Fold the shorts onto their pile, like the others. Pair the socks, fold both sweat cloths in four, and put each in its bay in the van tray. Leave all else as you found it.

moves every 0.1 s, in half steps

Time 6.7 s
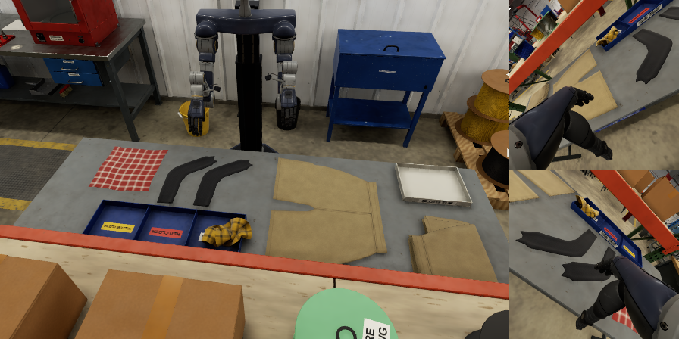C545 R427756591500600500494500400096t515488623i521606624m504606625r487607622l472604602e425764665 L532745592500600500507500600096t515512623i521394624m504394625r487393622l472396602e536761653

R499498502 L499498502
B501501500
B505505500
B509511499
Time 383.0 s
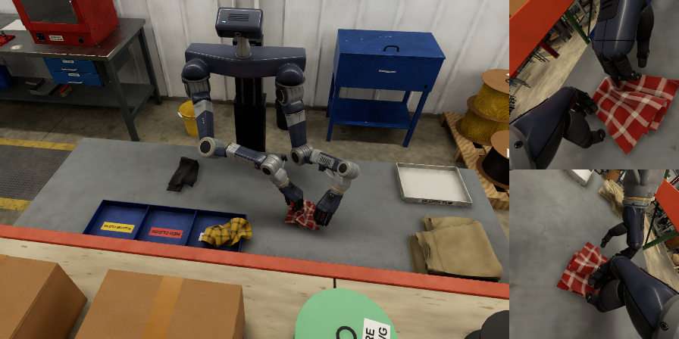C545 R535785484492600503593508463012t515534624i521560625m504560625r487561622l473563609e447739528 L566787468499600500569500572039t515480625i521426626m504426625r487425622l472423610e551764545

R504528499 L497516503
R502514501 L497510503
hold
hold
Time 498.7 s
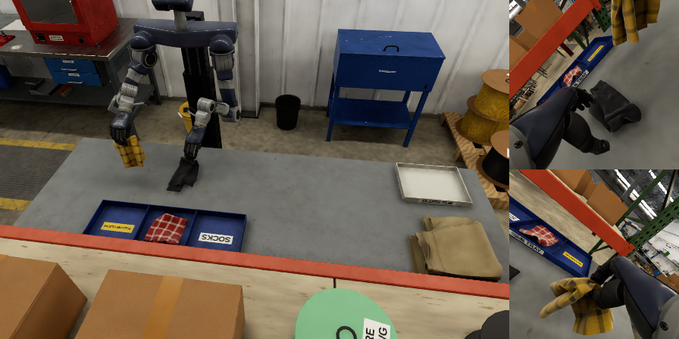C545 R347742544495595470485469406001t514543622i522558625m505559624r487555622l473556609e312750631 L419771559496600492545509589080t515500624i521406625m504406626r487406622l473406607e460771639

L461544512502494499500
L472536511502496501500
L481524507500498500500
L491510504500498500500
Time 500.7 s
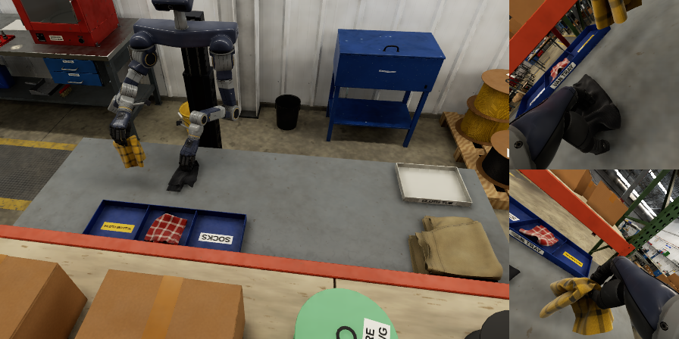C545 R347742544495595469485469406001t514543622i522558625m505559624r487555622l473556609e312750631 L410790558498600495541505591080t515501624i521406625m504406625r487406622l473406607e459772645

Lm501500500
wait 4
L502500501
hold
hold
hold
L501502502m499501499
L499506502
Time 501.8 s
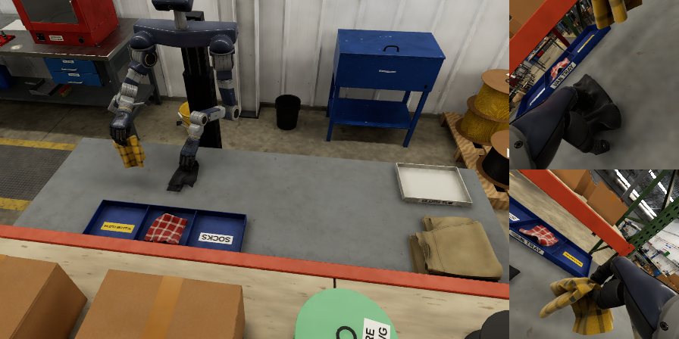C545 R347742544495595469485469406001t514543622i522558625m505559624r487555622l473556609e312750631 L410790558498600495541505591079t515501624i521406625m504406625r487406622l473406607e459772645

L499510502
L501512502
Lm500500501
hold
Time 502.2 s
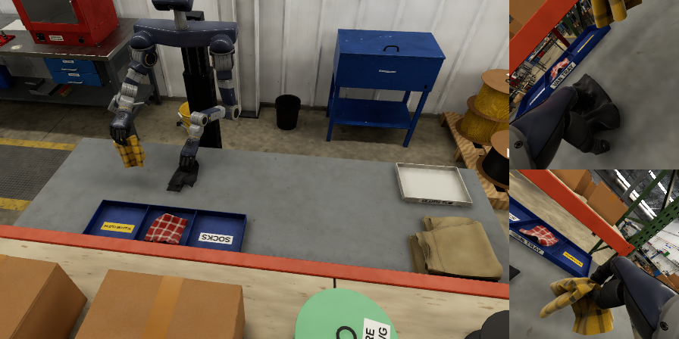C545 R347742544495595469485469406001t514543622i522558625m505559624r487555622l473556609e312750631 L410791558497600494541506591079t515500624i521406625m504406624r487406622l473406607e459772646

L502508501502500499500t500497500i500502500m500502501r500506500l500505502
Lt500489501i500505501m500504501
Lt501481501i500509501m500506501r500506500
L501506502t501476499i500512500m500508500l500502500
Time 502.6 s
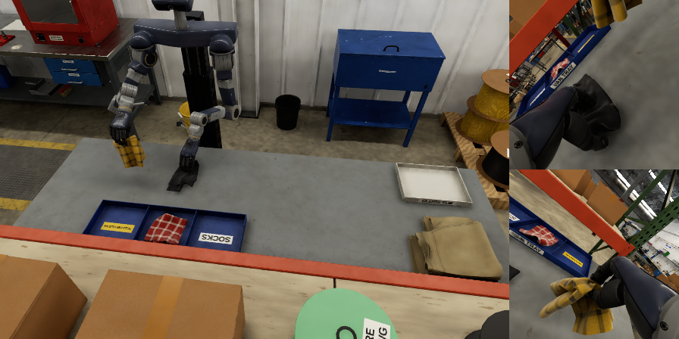C545 R347742544495595469485469406001t514543622i522558625m505559624r487555622l473556609e312750631 L410791558498600494541506591064t515490625i521411626m504410625r487412622l473411609e459772646

Lt501484499i500509500m500506500r500503500l500502500
Lt501483497i500513499m500510500r500507500l500507500
Lt501488497i500513499m500512500r500511500l500510500
Lt500494499i500510499r500510500l500510500
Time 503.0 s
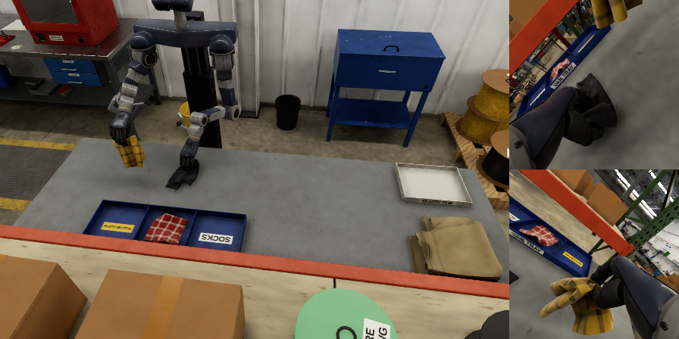C545 R347742544495595469485469406001t514543622i522558625m505559624r487555622l473556609e312750631 L410791558498600494541507591031t516469622i521424625m504421624r487421622l473420609e459772645

Lt500495499i500510499m500509500r500510500l500509500
Lt499500500i500506499m500506500r500508500l500507500
Lt500493498i500508499m500507500r500506500l500506500
Lt500495499i500506499m500505500r500505500l500504500
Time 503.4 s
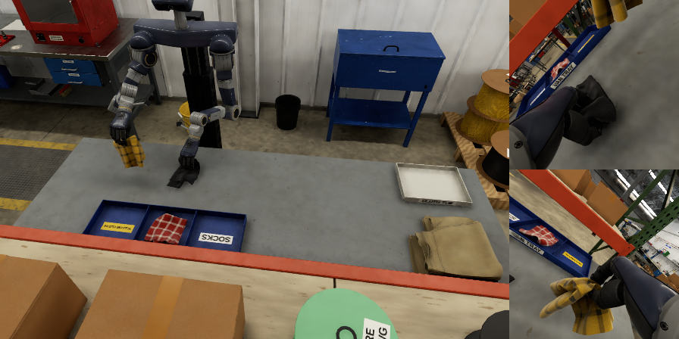C545 R347742544495595469485469406001t514543622i522558625m505559624r487555622l473556609e312750631 L410791558498600494541506591019t516465621i521432624m504430624r487430622l473429609e459772645

Lt501491498i500507499m500505500l500503500
L503506505t501492498i500507499m500505500r500504500l500503500
Lt501492498i499507499m500505500l500503500
Lt500493498i499507499m500504500r500503500l500504500
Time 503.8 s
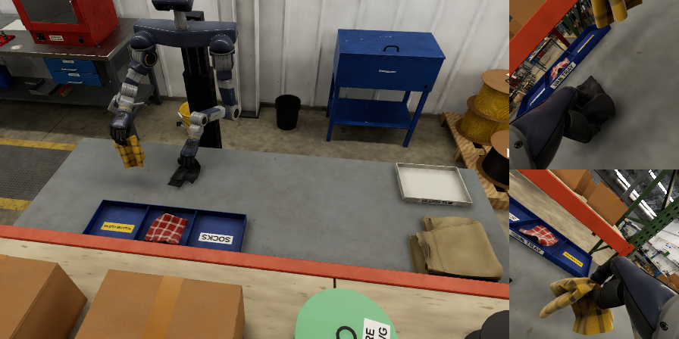C545 R347742544495595469485469406001t514543622i522558625m505559624r487555622l473556609e312750631 L410791558498600494541506591009t517460620i521436624m504435623r487435622l473432609e459772645

Lt500493498m500504500r500503500l500504500
L501508502t500492498i500507499m500504500r500503500
Li500508498m500504500r500503500l500503500
Lt501491497m500504500
L501506504i500509498m500504500r500503500l500502500
Lt501490496m501504499l500502500
